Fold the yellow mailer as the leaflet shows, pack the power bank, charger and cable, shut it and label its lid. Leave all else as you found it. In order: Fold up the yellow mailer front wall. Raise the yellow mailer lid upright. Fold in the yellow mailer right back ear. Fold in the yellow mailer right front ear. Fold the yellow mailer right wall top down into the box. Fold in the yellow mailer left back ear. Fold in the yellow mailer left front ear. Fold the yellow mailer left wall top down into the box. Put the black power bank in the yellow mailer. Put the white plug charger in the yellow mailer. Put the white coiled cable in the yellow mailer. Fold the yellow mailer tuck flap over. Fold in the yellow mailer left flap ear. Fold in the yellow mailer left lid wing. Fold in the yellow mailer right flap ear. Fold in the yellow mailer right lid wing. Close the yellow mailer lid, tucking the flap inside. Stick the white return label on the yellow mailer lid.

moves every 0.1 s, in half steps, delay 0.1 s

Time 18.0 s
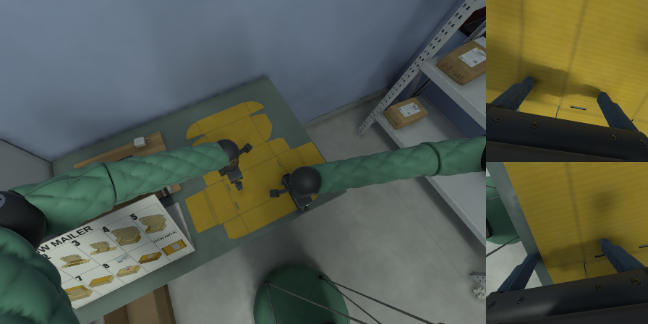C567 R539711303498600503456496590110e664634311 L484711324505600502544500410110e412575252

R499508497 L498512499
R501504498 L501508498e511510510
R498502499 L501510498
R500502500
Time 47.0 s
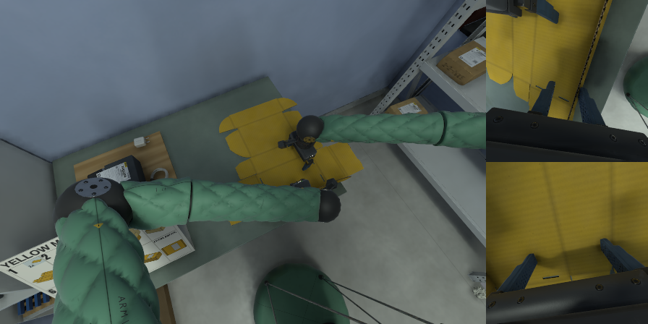C567 R549713346499600499457500590109e668622319 L539695301484591539536542417041e434595264

L507504481
L503502488
L501500494
hold
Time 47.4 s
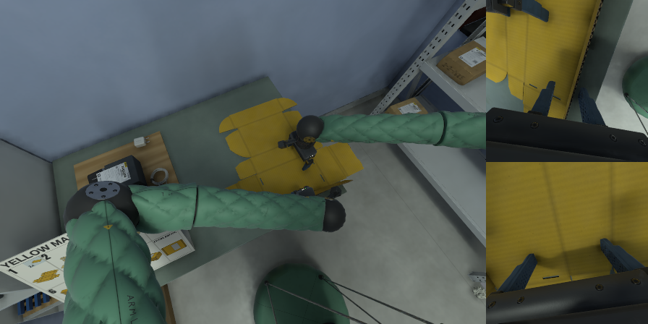C567 R549713346499600499457500590109e668622319 L541696297484590539536543417041e436598264

hold
L495494506
L492490516
L488490525e495482506
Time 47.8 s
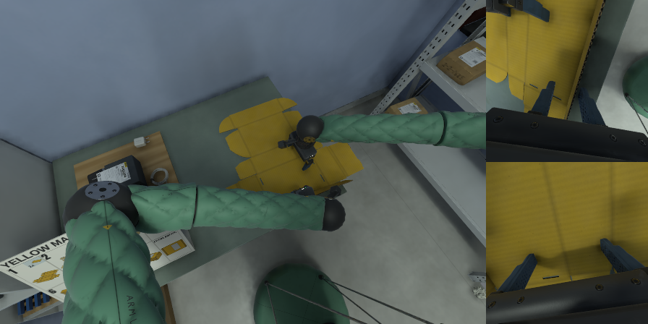C567 R549713346499600499457500590109e668622319 L541696298484590539536543417041e435598264

L485490533
L481494535498500499500
L480502539496500498500
L480510539496500498500
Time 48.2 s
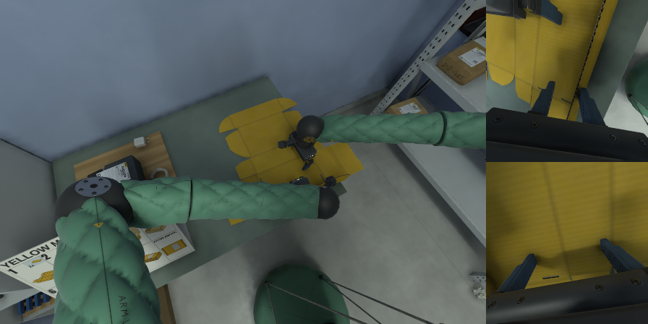C567 R549713346499600499457500590109e668622319 L538695305484591538536541416041e434595265

L481516537496500498500e501494503
L482524534496500498500
L486528531496500498500
L487528523
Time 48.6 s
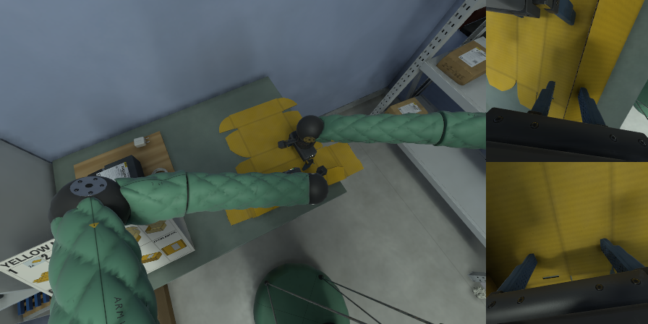C567 R549713346499600499457500590109e668622319 L534699313485592535536538415041e433594264

L490528517498500499500
L491530515498500499500
L491532515498498499500
L491534514
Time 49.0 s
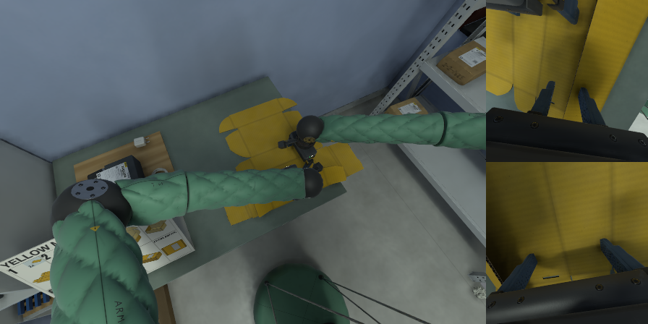C567 R549713346499600499457500590109e668622319 L533702315487594532537534413041e433595264

L491534514
L492532512e510514502
hold
hold
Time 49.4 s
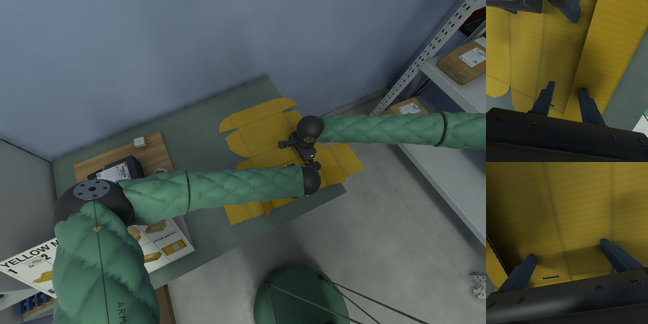C567 R549713346499600499457500590109e668623319 L532705317487594530537533413041e434595264

hold
hold
hold
hold
L497502501
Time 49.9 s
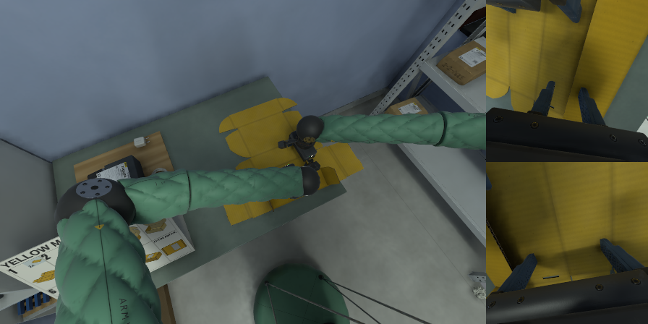C567 R549713346499600499457500590109e668623319 L532706317487594531537533413041e434595265

L499492497
L503484495
L505474489506500501500
L506472483508500502500
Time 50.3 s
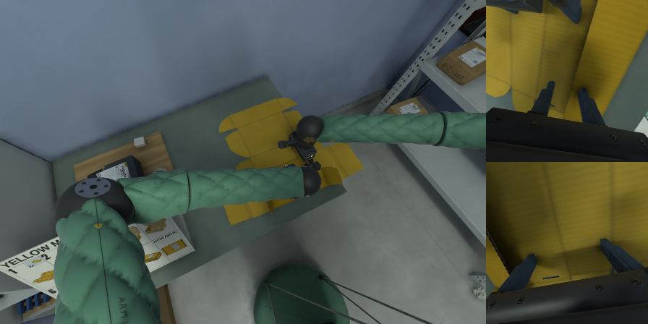C567 R549713346499600499457500590109e668623319 L533704316487594531537534414041e434595265

L506476483507500503500
L503486488
hold
hold
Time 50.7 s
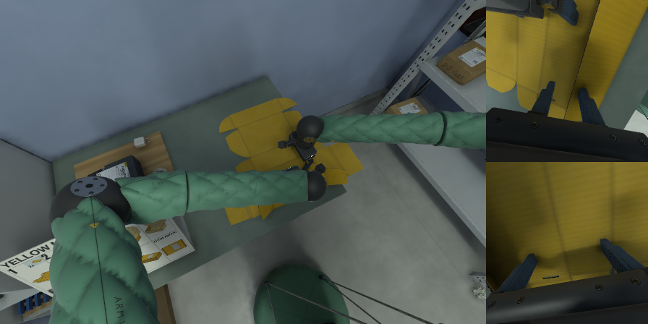C567 R549713346499600499457500590109e668623319 L534699314485593535537538415041e433594265

hold
L503492488
L507484479
L509480471498500499500e499494502
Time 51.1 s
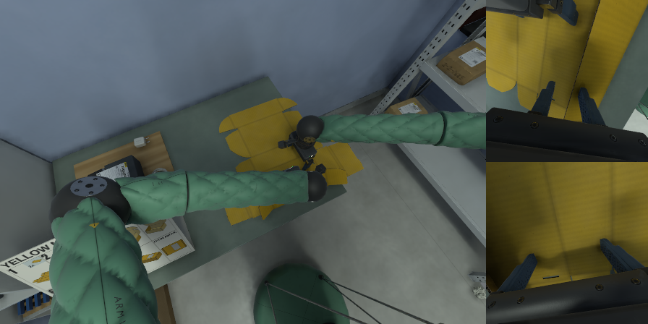C567 R549713346499600499457500590109e668622319 L534699313485593535537538415041e433594264

L512480466496500498500
L514484465495500497500
R501506498 L516488461493500497500
R504498500499500502500 L514490465493500497500
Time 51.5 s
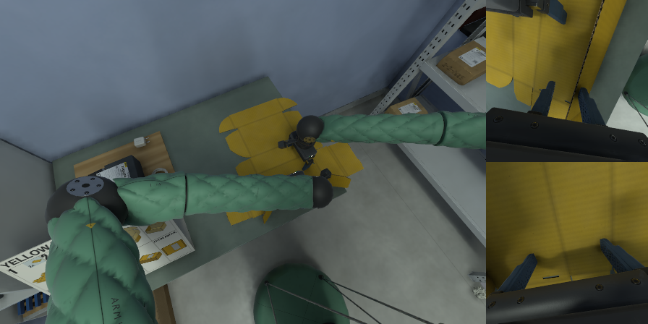C567 R549713346499600499457500590109e668622319 L537695307487594532537535414041e432593264

R507484503495504502500 L515486467491500496500e501496503
R512466508492506503500 L514478474489500495500
R512454512489508504496 L513472482487500494500
R515456516484512506500 L507474499487500494500
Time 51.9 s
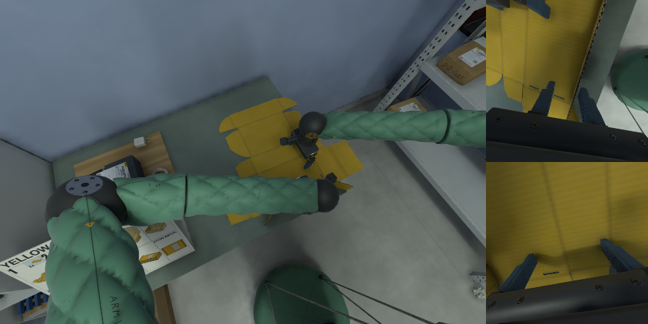C567 R550710347497600495459503591110e670621319 L540692301489596526538528412041e432592264

R517462521479516508489 L504478515487500494500
R519472526475520511500 L505488522491500496500
R520480527473520510494 L506498520493500497504
R521486530473522512500 L506504525493500497500
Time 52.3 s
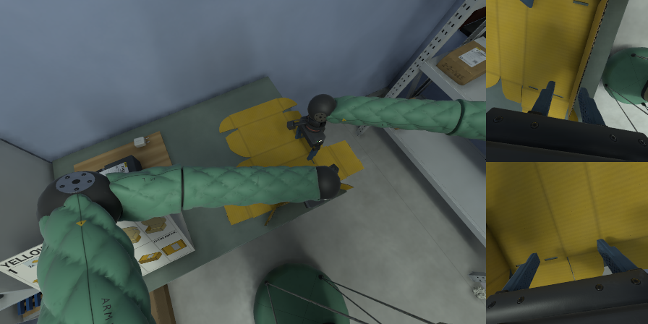C567 R554702352490598482469514594099e675617319 L542688303493598518539519410041e432590265

R521488530473522512494 L508506530491500496507
R521492530473520510500 L510510531489500495500
R521492532473520510494 L509512533489500495500
R521490532473522510500 L508516530491500496500
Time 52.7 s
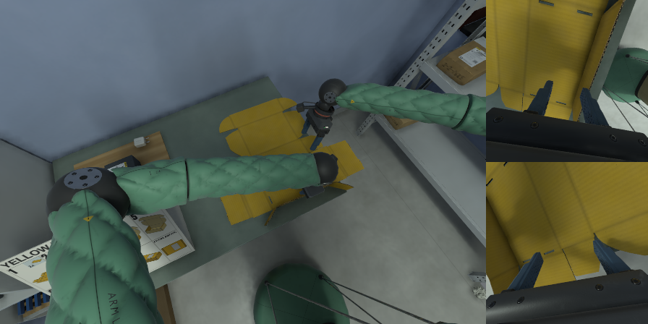C567 R559700359479591464482532593087e678617318 L543690309496599511539512409048e434590267

R523490531473520510493 L508520526493500497500e524510511
R522492532473520512500 L506530516495500497500
R520492533473522512494 L501536512496500498505
R519492531473522510500 L500542504496500498500
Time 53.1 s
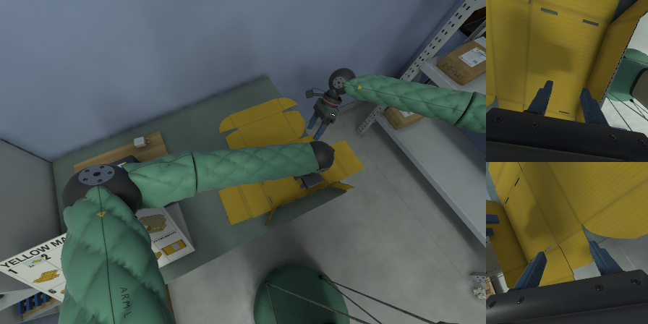C567 R564699367466580451493550587074e678618317 L545695316499600505540505408048e438592269

R516492532473520510494 L500542504496500498500
R514496531473520510500 L502540501496500498497
R513498528473520510496 L499534502
R510502527473522510500 L500530500499500497500e517518501
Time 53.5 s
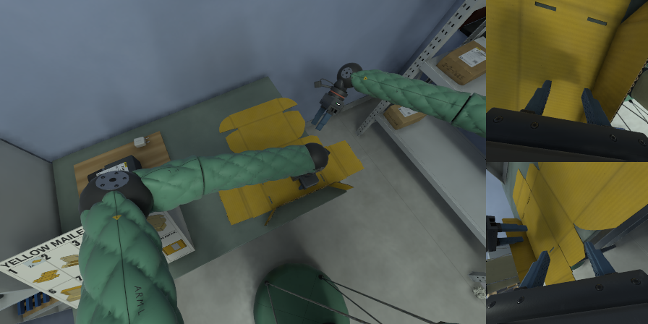C567 R567698374452566442501566575062e676621316 L545705317500600501540501408053e441598268

R504506524473522510497 L501526498499500497507
R502508525473520510500 L498518499500500500500
R498512523473520510497 L499514497
R496516522473522510500 L499512497
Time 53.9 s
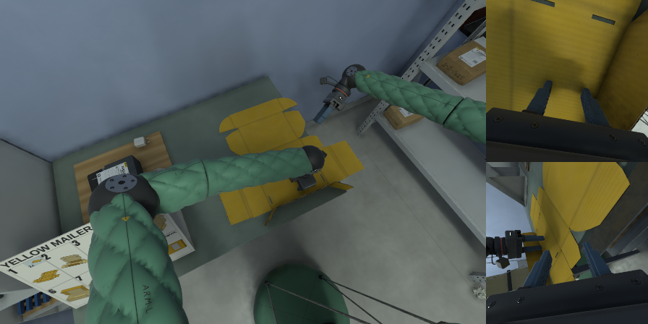C567 R569700380439550439506580559055e670625315 L545711317501600500540500408050e443601267

R497518521473522512496 L499510497
R497518521473520512500 L501506498
R496520522473520510497 L501508498
R494520523473522510500
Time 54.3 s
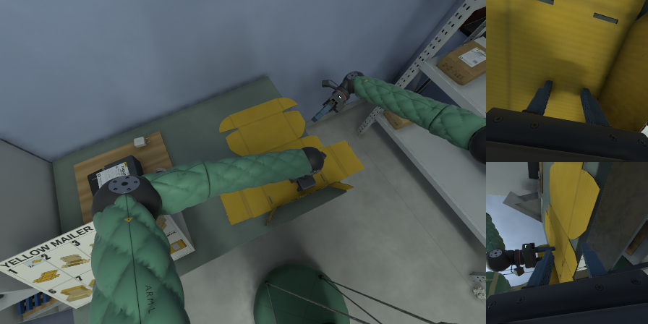C567 R568704386426532441507591540048e661631315 L546712317500600500540500408050e443602267

R494518523473522510497
R493518519473522510500
R492516516473520510500
R490516511476520509500
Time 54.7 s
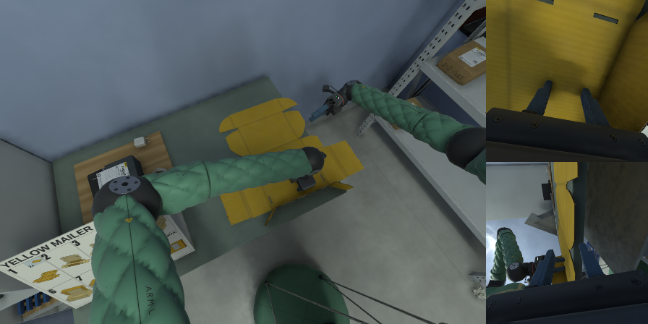C567 R567709391415515449505598520042e650636314 L546712317500600500540500408050e444602267

R487512509478518510500
R491508505481514507500
R489504499487510505503
R495500496495506502500
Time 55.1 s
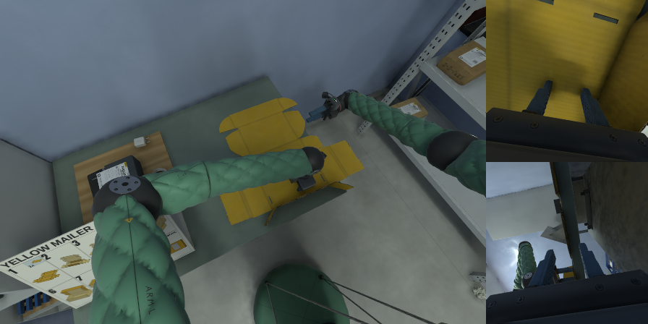C567 R565713394409501458500600502042e639639314 L546712317500600500540500408050e444602268

R496496494
R501492494500502500495
hold
hold
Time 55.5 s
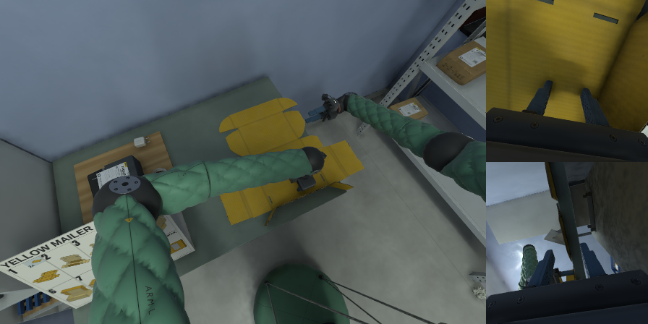C567 R565714394408499461499600500045e638640314 L546712317500600500540500408050e444602268

R498494495
hold
hold
hold
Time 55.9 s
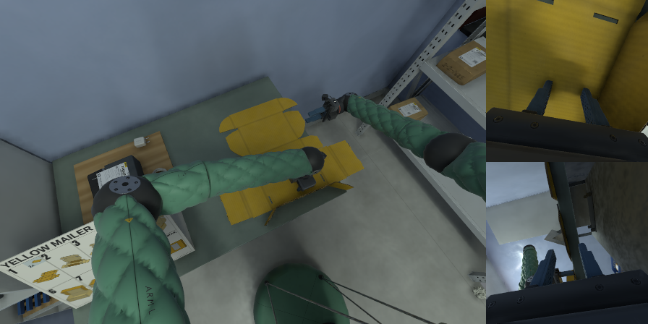C567 R565714394408499461499600500040e638640313 L546712317500600500540500408050e444602268

hold
hold
R501492494
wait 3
R494492493500500500497
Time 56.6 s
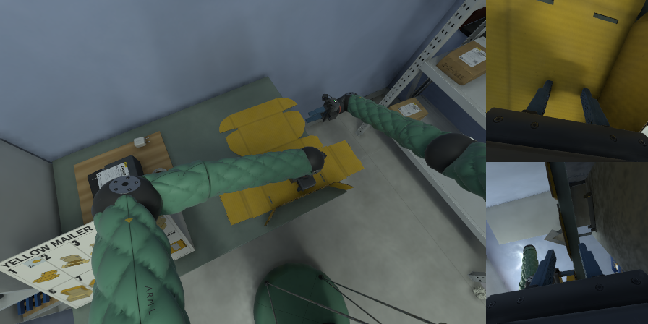C567 R565713394408499461499600500040e639640313 L546712317500600500540500408050e444602268

R489492490500500500490
R485494489
R482494487501500498493
R475494486
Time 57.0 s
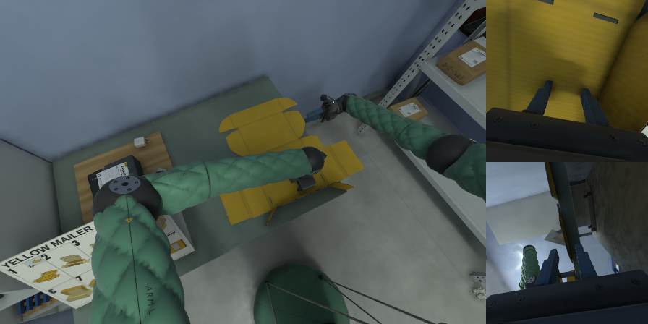C567 R562713393408499461499600499022e640641312 L546712317500600500540500408050e444602268

R474496486500500500493
R474496486
R477494487500500500497
R483494490
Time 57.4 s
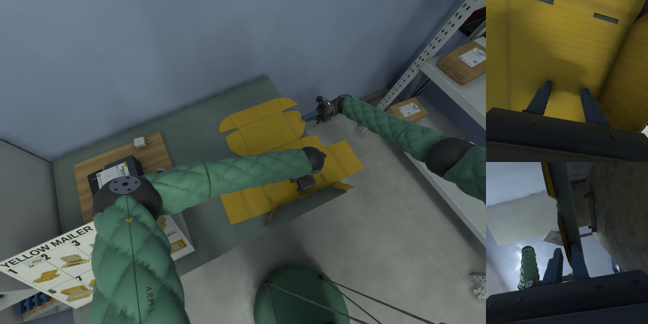C567 R557713391408499461499600499012e640642311 L546712318500600500540500408050e444602268

R486494491
hold
R498496495
R498496495501500498488
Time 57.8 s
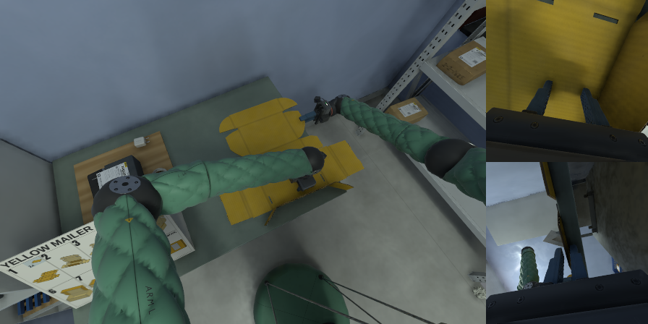C567 R555713390408499461499600499012e640643310 L546712318500600500540500408050e444602268

hold
R498494495500500500500
hold
hold
R498486495505500503500
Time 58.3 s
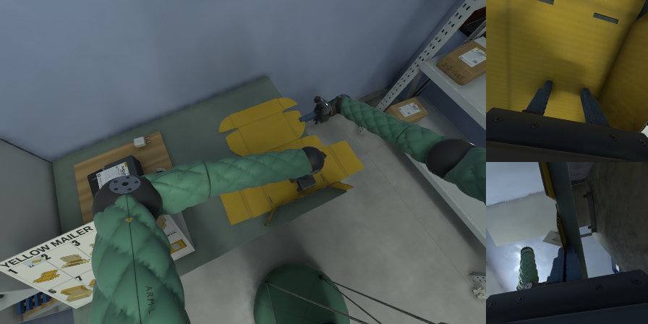C567 R555713390408500461500600500002e641643310 L546712318500600500540500408050e444602268

R498478495511500505500
R499468493518500508500
R500460491524500511500
R501452487527498513500
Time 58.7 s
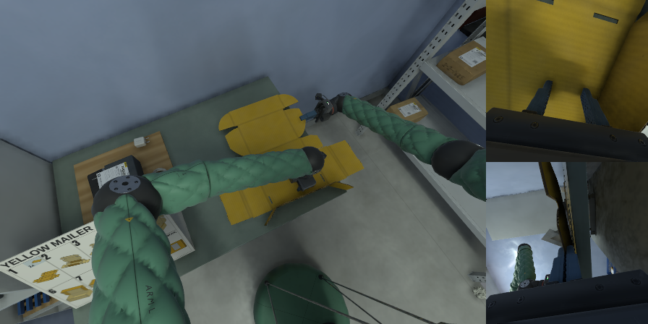C567 R555709390408500461496599510002e645643309 L546712318500600500540500408050e444602268

R503448484531498514500
R505446480533498515500
R506448478532498517500
R507448475532496517500
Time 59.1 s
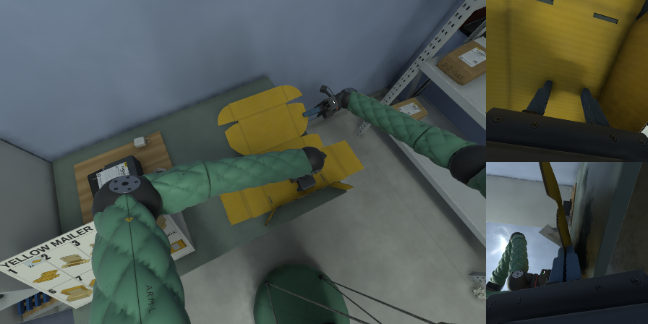C567 R556699388408501462486593534002e656643305 L546712318500600500539500408050e444602268

R509450471533496515500
R511452467533496515500
R513454467533496515500
R514456465533496515500
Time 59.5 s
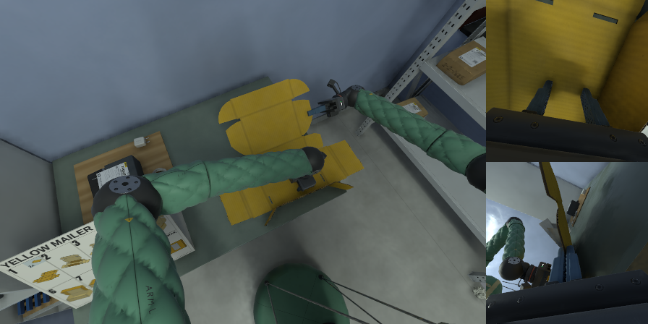C567 R558689383408500462477579556002e666643300 L546712317500600500539500408050e444602267

R513460462533496515500
R514462460533496515500
R515464458533496515500
R516468457533496515500
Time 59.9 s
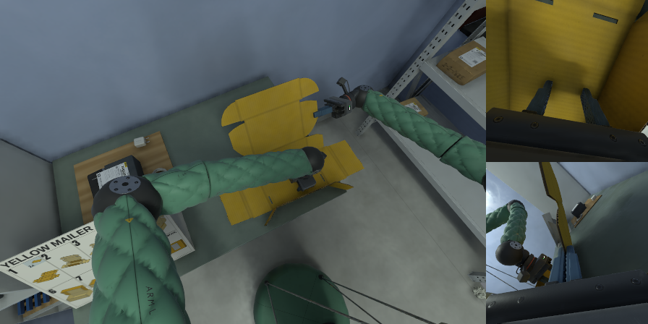C567 R561681376408499461469559574002e675644294 L546712318500600500539500408050e444602267

R518472457533496515500
R517474453533496515500
R518478451533498513500
R519480449533498513500
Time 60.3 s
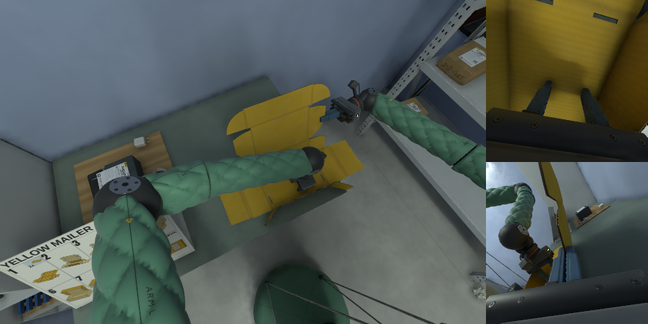C567 R565676367408499461463535586002e683645286 L546712318500600500539500408050e444602267

R521484450533498513500
R519488454530496512500
R518492457524496511500
R514494460516498508500
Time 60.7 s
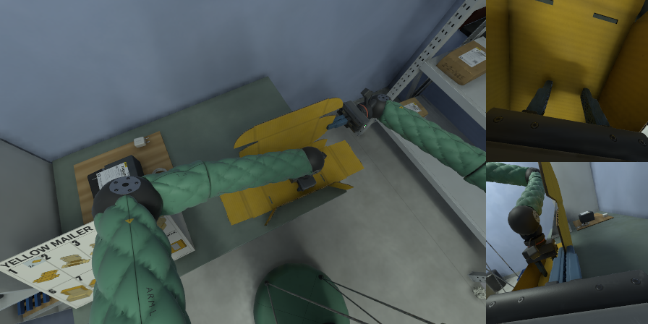C567 R569673358408499460460509591002e690646277 L546712318500600500539500408050e444602267

R512496466509498504500
R509498471
R506498477
R505498480498498499500
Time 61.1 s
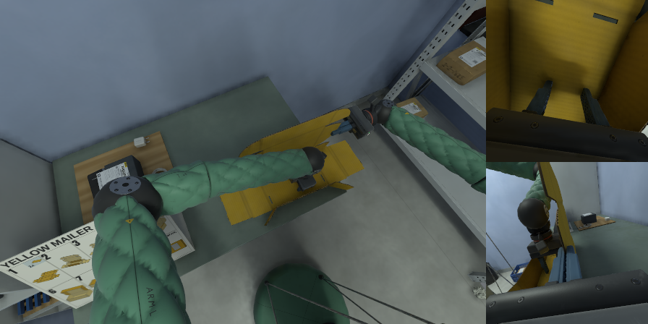C567 R572673352408499460460501592002e694646272 L546712317500600500539500408050e444602268

R503498484
R501498489
hold
hold
R497498497496496498500
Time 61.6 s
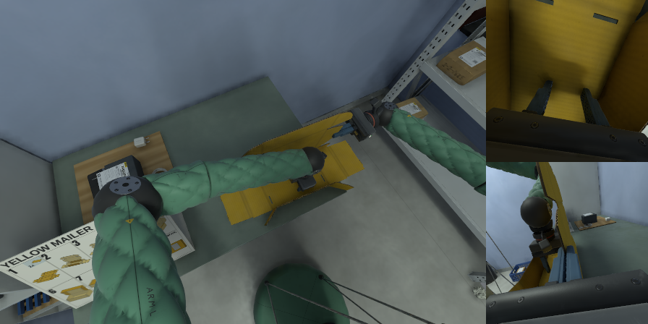C567 R573673350408499461461500592002e695646270 L546712317500600500539500408050e444602268

R496496500498496499500
R493496510
R490494517
R487496523
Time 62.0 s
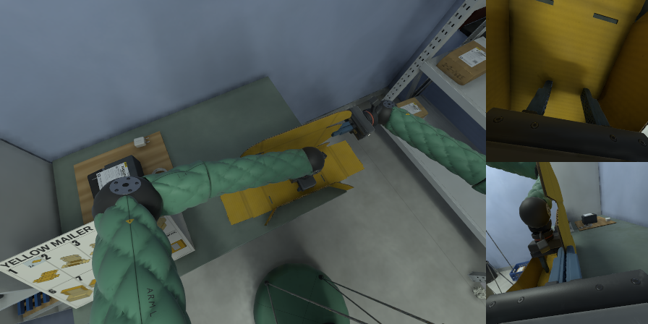C567 R572673352408499460460499592002e694646271 L546712317500600500539500408050e444602268

R484498526495500497500
R482502529495500497500
R482504529495500497500
R485504524 L495502496
